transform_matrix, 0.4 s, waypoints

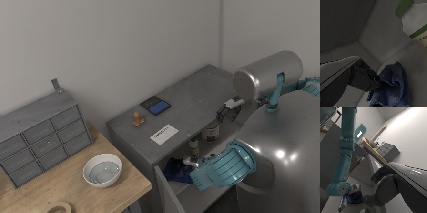R 441 -119 806, 13 35 -93, 32 87 38, 48, tips 15 15 124, 21 78 126, 4 79 125. L 574 96 506, 46 34 -82, -68 -46 -57, 0, tips 15 -36 125, 22 -51 126, 4 -50 126. Camera -230 709 1735, 66 -44 -61, -63 -77 -12
right matrix: -0.940 0.315 0.127 0.441 0.340 0.871 0.355 -0.119 0.001 0.377 -0.926 0.806; gripper: 0.048; thumb: 0.015 0.015 0.124; index: 0.021 0.078 0.126; middle: 0.004 0.079 0.125
left matrix: 0.571 -0.680 0.460 0.574 -0.821 -0.456 0.344 0.096 -0.024 -0.574 -0.818 0.506; gripper: 0.000; thumb: 0.015 -0.036 0.125; index: 0.022 -0.051 0.126; middle: 0.004 -0.050 0.126

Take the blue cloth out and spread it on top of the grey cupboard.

right gripper: 0.049; thumb: 0.015 0.014 0.125
left matrix: 0.579 -0.689 0.436 0.569 -0.814 -0.456 0.361 0.094 -0.049 -0.564 -0.824 0.526; thumb: 0.021 -0.081 0.100; index: 0.017 -0.020 0.109; middle: 0.006 -0.035 0.117
